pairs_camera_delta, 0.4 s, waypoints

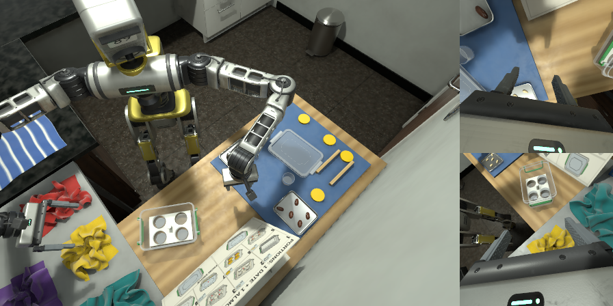R -477 219 747, 70 21 68, 17 88 -45, 110. L 33 116 879, 1 45 89, -99 15 -7, 68. Base. Camera 960, -1 -45 -89

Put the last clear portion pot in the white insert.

R: position x=+0 y=+0 z=+0 | L: position x=+149 y=-37 z=+27 rotation rx=+0.1 ry=+0.1 rz=-0.1 | base forward=+0 left=+0 turn_left=+0.0
